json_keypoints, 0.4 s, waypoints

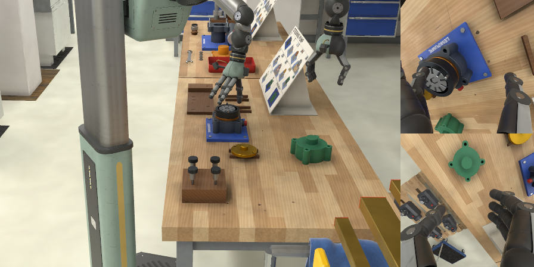R 551 -292 258, -4 0 -100, -56 83 3, 75, tips 0 -47 145, 23 45 146, 0 45 147, -23 45 147. L 402 45 96, -25 -12 -96, 87 41 -27, 126, tips 0 76 145, 23 -103 129, 0 -74 147, -23 -102 129. Base. Camera -657 -1524 806, 47 78 -41, 86 -51 1
{"right": {"points": [555.9, -292.1, 377.5, 577.1, -331.0, 256.3, 524.3, -252.3, 258.9], "thumb": [0.0, -47.3, 144.5], "index": [23.0, 45.3, 146.3], "middle": [0.0, 45.3, 146.6], "ring": [-23.0, 44.8, 146.8]}, "left": {"points": [432.1, 59.3, 211.1, 465.9, 75.5, 75.7, 338.9, 15.4, 115.6], "thumb": [0.0, 76.2, 144.5], "index": [23.0, -102.5, 129.1], "middle": [0.0, -73.6, 146.7], "ring": [-23.0, -102.5, 129.3]}, "base": [0.0, 0.0, 0.000]}

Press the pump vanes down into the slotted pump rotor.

{"right": {"points": [555.6, -293.2, 377.4, 576.6, -331.6, 256.2, 524.3, -253.5, 258.9], "thumb": [0.0, -47.2, 144.5], "index": [23.0, 46.0, 146.3], "middle": [0.0, 45.7, 146.6], "ring": [-23.0, 45.5, 146.6]}, "left": {"points": [433.0, 60.3, 207.2, 466.9, 76.3, 71.8, 340.0, 16.0, 111.7], "thumb": [0.0, 76.1, 144.6], "index": [23.0, -102.6, 129.0], "middle": [0.0, -72.7, 146.5], "ring": [-23.0, -102.4, 129.4]}, "base": [-0.1, -0.1, 0.000]}
